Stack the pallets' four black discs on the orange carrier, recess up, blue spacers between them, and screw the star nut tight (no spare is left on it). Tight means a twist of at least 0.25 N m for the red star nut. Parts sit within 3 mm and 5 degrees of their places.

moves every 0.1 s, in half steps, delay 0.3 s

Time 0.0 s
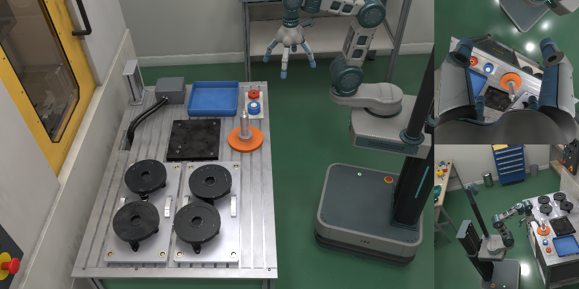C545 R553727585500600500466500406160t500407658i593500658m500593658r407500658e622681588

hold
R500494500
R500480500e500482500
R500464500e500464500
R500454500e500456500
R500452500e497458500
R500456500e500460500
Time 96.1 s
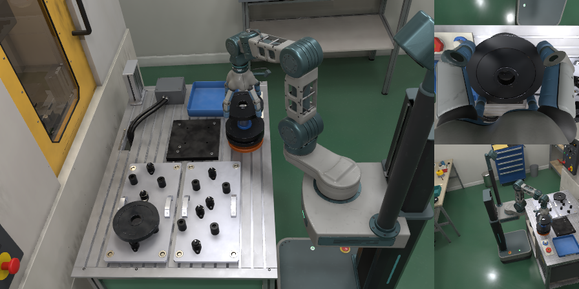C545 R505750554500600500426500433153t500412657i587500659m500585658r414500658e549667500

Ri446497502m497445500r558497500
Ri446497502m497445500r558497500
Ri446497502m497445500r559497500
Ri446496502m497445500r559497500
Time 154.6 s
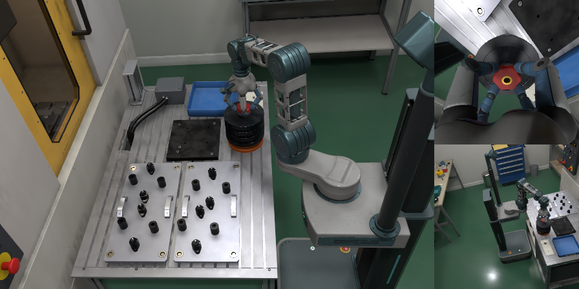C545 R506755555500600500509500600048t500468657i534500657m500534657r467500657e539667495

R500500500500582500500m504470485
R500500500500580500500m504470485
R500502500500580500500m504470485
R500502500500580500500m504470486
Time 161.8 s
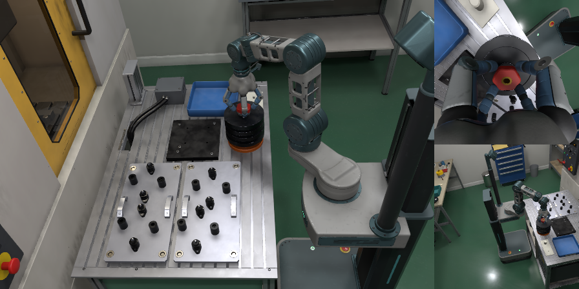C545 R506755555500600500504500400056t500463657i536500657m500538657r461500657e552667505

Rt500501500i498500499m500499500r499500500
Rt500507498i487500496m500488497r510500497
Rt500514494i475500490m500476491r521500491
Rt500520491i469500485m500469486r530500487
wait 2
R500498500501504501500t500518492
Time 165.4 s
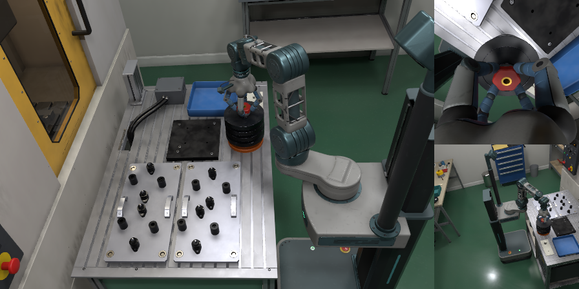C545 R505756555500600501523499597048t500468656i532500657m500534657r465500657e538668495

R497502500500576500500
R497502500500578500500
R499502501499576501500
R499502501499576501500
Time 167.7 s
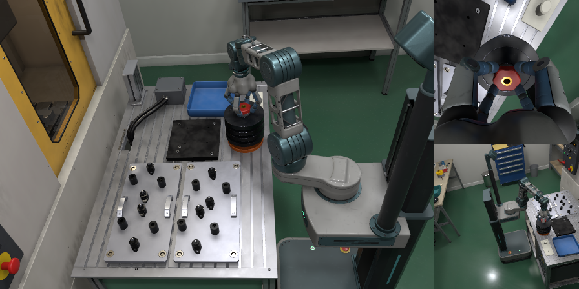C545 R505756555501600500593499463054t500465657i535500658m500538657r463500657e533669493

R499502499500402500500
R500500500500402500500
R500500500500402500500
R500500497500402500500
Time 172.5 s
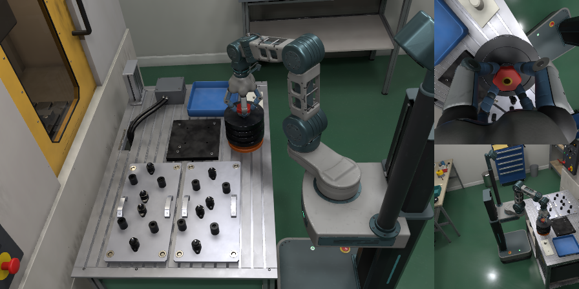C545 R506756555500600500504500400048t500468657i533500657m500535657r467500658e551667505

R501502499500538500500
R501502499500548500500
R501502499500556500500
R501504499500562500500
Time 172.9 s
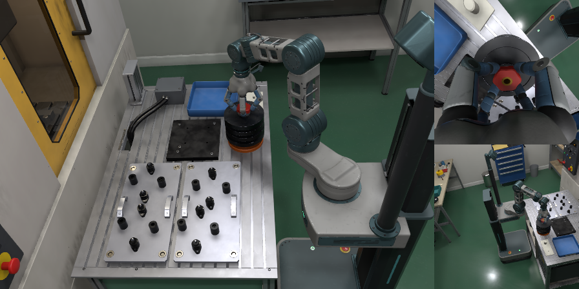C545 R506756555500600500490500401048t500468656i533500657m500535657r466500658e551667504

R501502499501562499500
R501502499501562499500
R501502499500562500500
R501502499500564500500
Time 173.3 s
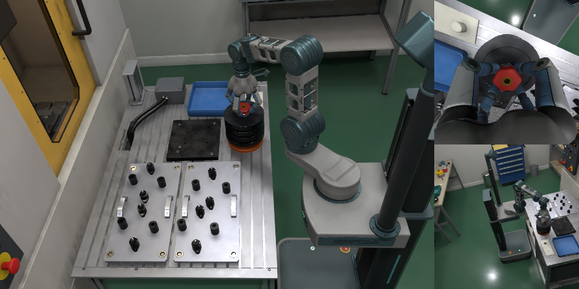C545 R506756555499600500449500414048t500468656i533500657m500535657r466500658e549667503

R501502499499564499500
R501502499499562499500
R501502499500562500500
R501502499501562499500
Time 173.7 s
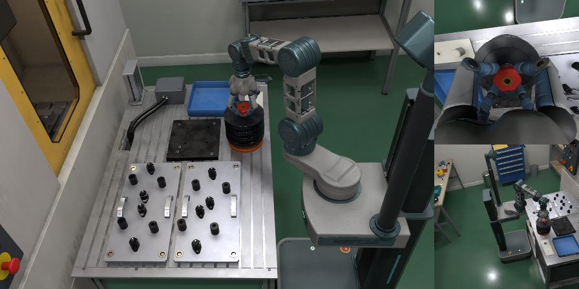C545 R506756555500600500416500446048t500468656i533500657m500535657r466500658e548667501

R500502497501562499500
R500502497499562499500
R500502497499562499500
R500502497500562500500
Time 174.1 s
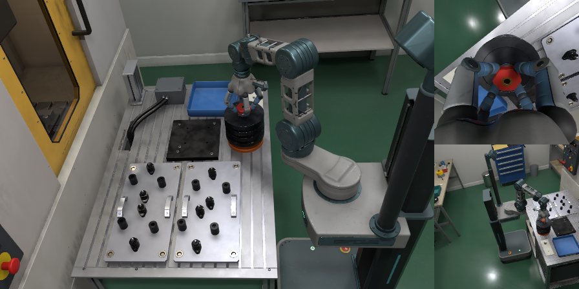C545 R506756555500600500400500490048t500468656i533500657m500535657r466500658e546667499

R500502497500562500500
R500502497499562499500t500518493i471501486m499469486r532501485
R500502497499564499500i471501486m499470486r532501485
R500502497500564500500i471501486m499470486r532501485
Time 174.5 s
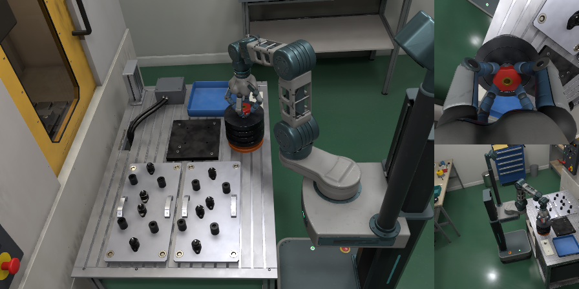C545 R506756555499600500407499537048t500468656i533500657m500535657r466500658e544667498

R500502497500562500500i471501486m499469486r532501485
R500502497499562499500i471501486m499469485r532501484
R499502499499562499500i471502486m499469485r532502484
R499502499500562500500t500517493i471502486m499469486r532502485
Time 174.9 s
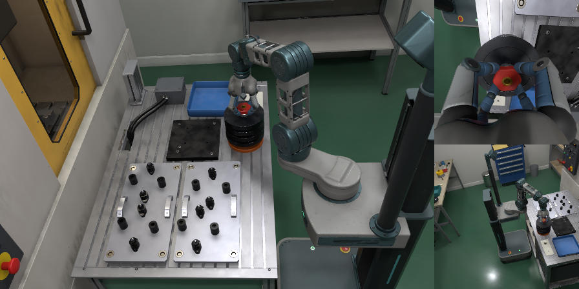C545 R506756555499600501434499575048t500468656i533500657m500535657r466500658e542667496

R499502499500562500500i471502486m499470486r532502485
R499502499500562500500i471502486m499469486r532502485
R499502499500562500500i471502486m499469485r532502484
R499502499499562501500i471502486m499469485r532502484
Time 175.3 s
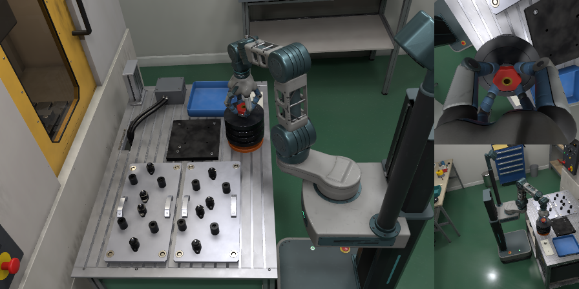C545 R506756555500600501475499597048t500468656i533500657m500535657r467500658e540667495

R499502499499562501500i471502486m499469485r532502484
R499502499499562499500i471502486m499469486r532502485
R499500499499562499500i471502486m499470486r532502485
R499502499500562500500i471502486m499469486r532502485
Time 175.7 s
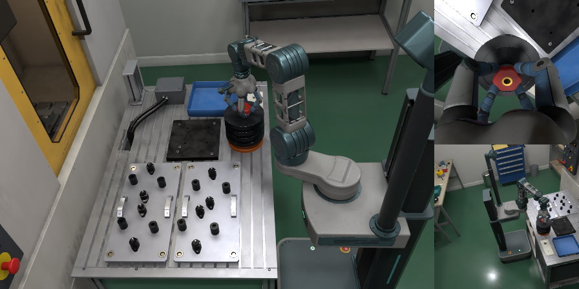C545 R506756555500600500522500598048t500468656i533500657m500535657r467500658e538668494

R499502499500562500500i471502486m499469486r532502485
R499502499500562500500i471502486m499469486r532502485
R499502501500562500500i470502486m498469486r532502485
R500502500500562500500i470502486m498469486r532502485
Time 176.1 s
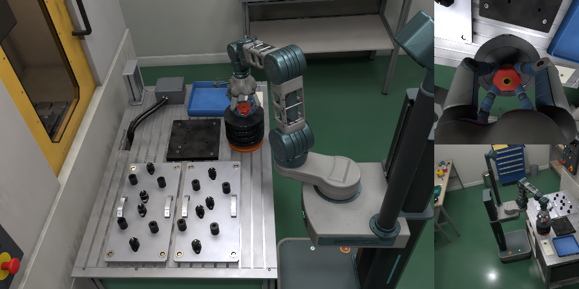C545 R505756555500600500564500577048t500468656i533500657m500535657r467500658e536668494

R500502500499564501500i471502485m498469485r532502484
R499502501499564501500i470502485m498469485r532502484
R499500501500562500500i470502486m498469486r532502485
R500502500500562500500i471502486m498469485r532502484
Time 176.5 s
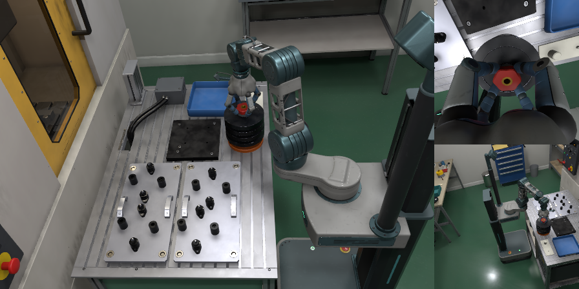C545 R505756555500600500592500540048t500468656i533500657m500535657r467500658e535668493

R500502500500562500500i471502486m498469485r532502484
R500502500500558500500i471502486m498469486r532502485
R500502500500552500500i471502486m498469486r532502485
R500500500501544501500i471502486m498469486r532502485
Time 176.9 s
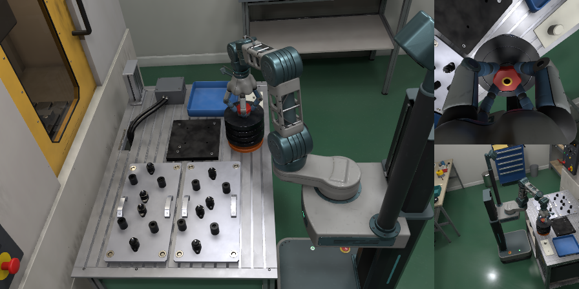C545 R505756555500600500600500494048t500468656i533500657m500535657r467500658e534669493

R500502500500532500500i470502486m498469486r532502485
R500502500500518500500i471502486m498469486r532502485
R500502500500508500500i471502486m498469485r532502484
Ri471502486m498469486r532502485
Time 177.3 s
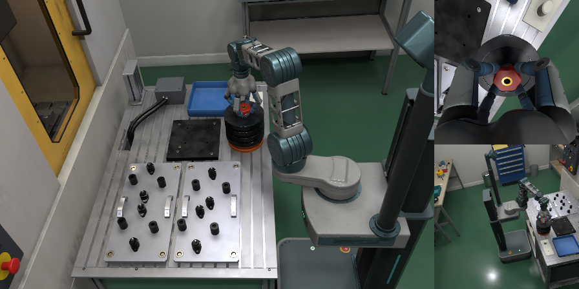C545 R505756555500600500591500458048t500468656i533500657m500535657r467500658e533669492

Ri471502486m498469486r532502485
Ri470503486m498469486r532503485
R500500500t500509497i484501494m499484494r517501494
R500498500t500501500i501500500m500500499r500500499
R500498500500490500500t500498500i502500500m500502500r498500500
R500498500501478501500t500496500i504500500m500504500r496500500
R500498500501460501500t500490500i509500500m500509500r490500500
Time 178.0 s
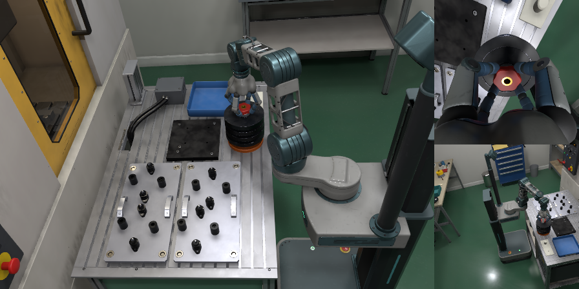C545 R505756555500600500588500453048t500468657i533500657m500535657r466500658e533669493

R500498500500442500500t500490500i509500500m500509500
R500500500500424500500i506500500m500505500
R500500497500410500500t500498500m500501500r498500499
R500500497500404500500
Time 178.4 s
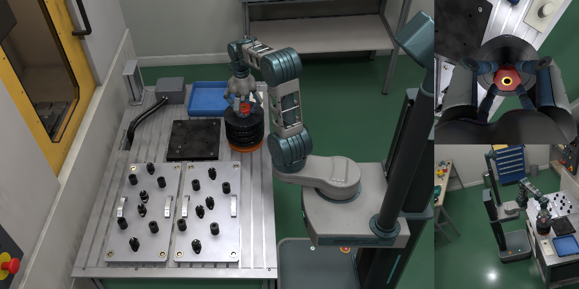C545 R505756555500600500595500468059t500462657i539500657m500540657r461500658e534669492

R500500497500402500500
R500500500500402500500
R500500500500402500500
R501500499499402499500
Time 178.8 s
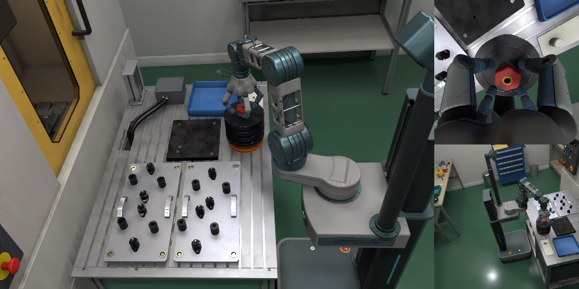C545 R505756555500600500595500531070t500456657i544500657m500545657r455500657e535668493

R501500499499402499500
R501500499500402500500
R501500499500402500500
R501500499500402500500
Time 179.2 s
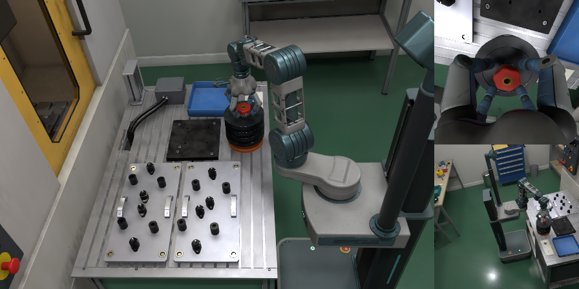C545 R505756555500600500550500587070t500456657i544500657m500545657r455500657e537668494

R501500501500402500500
R501500501500402500500
R501500501500402500500
R501500501500404500500
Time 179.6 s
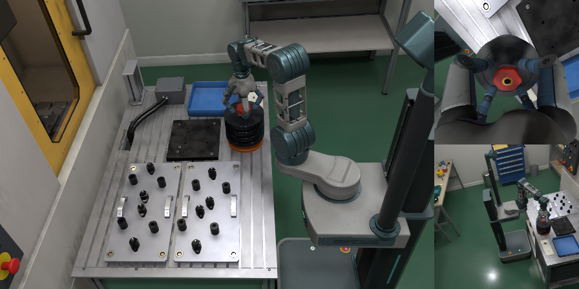C545 R506756554500600500478500598070t500456657i544500657m500545657r455500657e539667494

R501500501500404500500
R501500501499402499500
R501500501499402499500
R501500501500402500500
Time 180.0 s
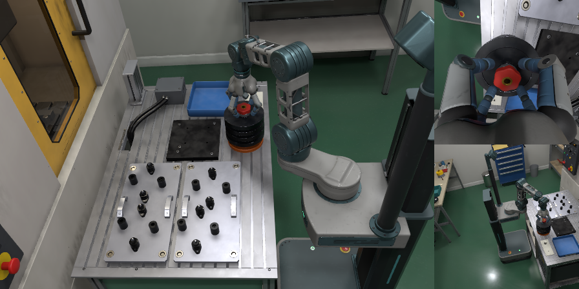C545 R506756555500600500419500558070t500456657i544500657m500545657r455500657e542667496

R500500500500402500500
R499500501500402500500
R500500503500402500500
R500500503500402500500
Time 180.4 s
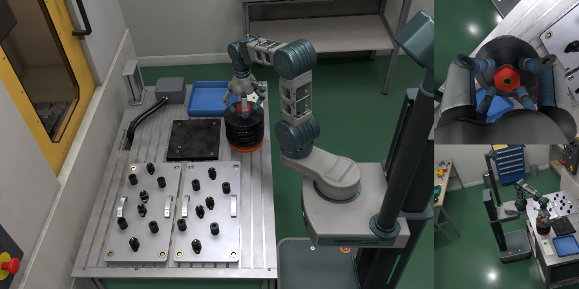C545 R506756555500600500401500488070t500456657i544500657m500545657r455500657e545667499

R500500500500402500500
R499500501500408500500
R499500501500418500500
R500500500499434501500
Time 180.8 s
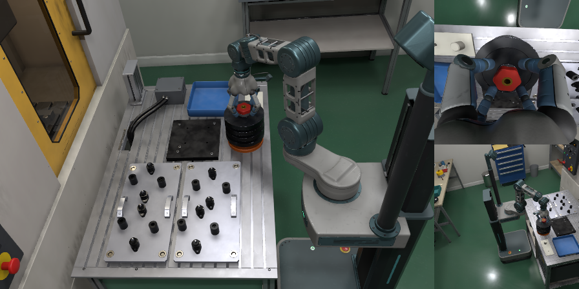C545 R506756555500600500435500424070t500456657i544500657m500545657r455500657e548667501

R500500500499452501500
R500500500500470500500
hold
R500500500501498501500
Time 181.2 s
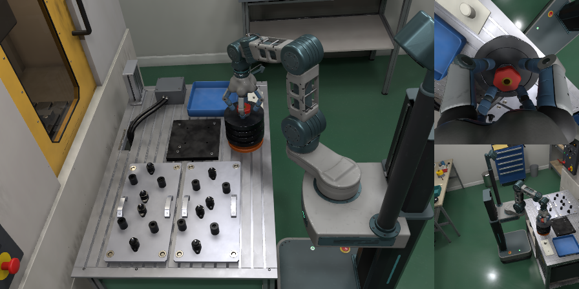C545 R506756555500600500490500400070t500456657i544500657m500545657r455500657e550667504

hold
Rt500504500i496500500m500495500r504500500
hold
Rt500504500i496500500m500495500
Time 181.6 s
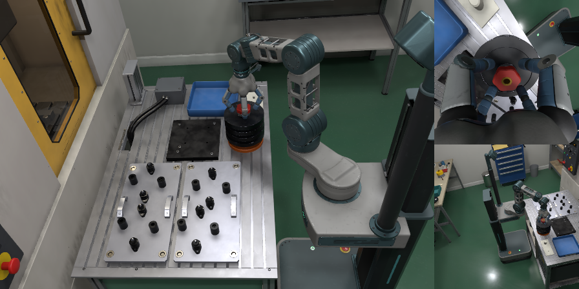C545 R506756555500600500504500400070t500456657i544500657m500545657r455500657e551667504

Rt500504500i496500500m500495500r504500500
Ri496500500m500495500
Rt500504500i496500500m500495500r504500500
Rt500504500i496500500m500499500r504500500
